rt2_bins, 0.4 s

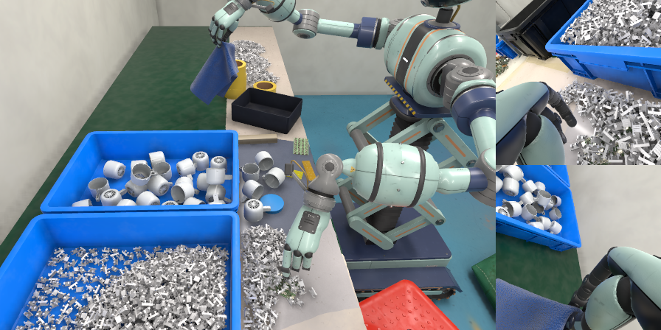R 715 -127 307, 33 -29 -90, 70 72 2, 0, tips 14 37 125, 21 52 126, 3 49 127, -12 47 122. L 538 585 71, 0 -1 -100, -47 -88 1, 43, tips 15 -7 118, 15 -86 120, 6 -44 74, -10 -40 66. Camera 658 1001 671, -3 -78 -62, -100 3 1

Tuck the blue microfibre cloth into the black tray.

0 64 121 133 136 139 134 255 128 129 128 128 128 128 128 128 128 128 128 128 128 128 128 128 128 128 141 128 128 128 128 128 128 128 128 128 128 128 128
